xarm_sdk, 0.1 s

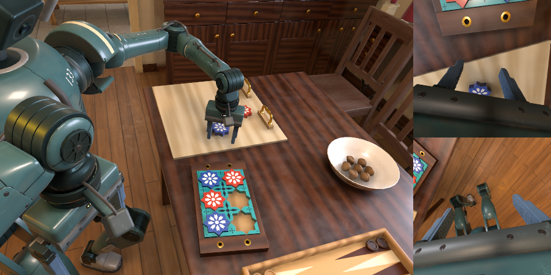R 310 -201 290, 0 0 -100, -18 -98 0, 110. L 420 308 74, 0 -1 -100, -100 -4 0, 67. Base. Camera 495 -372 701, -13 72 -68, 97 25 8
right.set_servo_cartesian([310.0, -201.5, 289.8, -179.8, -0.1, -10.4])
right.set_gripper_position(850)
left.set_servo_cartesian([419.8, 308.0, 74.5, -179.8, -0.3, -87.8])
left.set_gripper_position(519)
base.move(0.0, 0.0, 0.0)

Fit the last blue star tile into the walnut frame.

right.set_servo_cartesian([310.2, -201.4, 289.8, -179.9, -0.1, -10.4])
left.set_servo_cartesian([408.9, 366.4, 73.5, -180.1, -0.1, -86.8])
base.move(-0.1, 0.0, 0.0)
